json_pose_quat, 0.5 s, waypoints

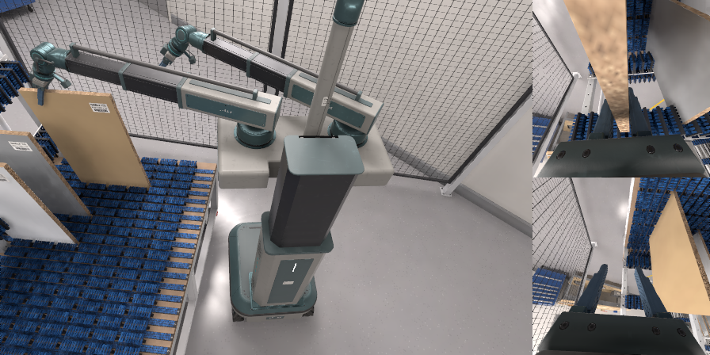R 509 555 1130, 12 57 -81, -98 21 0, 50. L 336 982 1104, 8 39 -92, -98 20 0, 19. Camera -801 306 2076, 60 -14 -79, -10 -99 10
{"right": {"position": [0.509, 0.555, 1.130], "rotation": [0.237, -0.599, 0.740, 0.195], "gripper": 0.050}, "left": {"position": [0.336, 0.982, 1.104], "rotation": [0.157, -0.619, 0.758, 0.131], "gripper": 0.019}}

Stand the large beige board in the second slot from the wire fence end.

{"right": {"position": [0.475, 0.582, 1.130], "rotation": [0.231, -0.591, 0.744, 0.208]}, "left": {"position": [0.390, 0.970, 1.100], "rotation": [0.105, -0.610, 0.770, 0.156], "gripper": 0.000}}
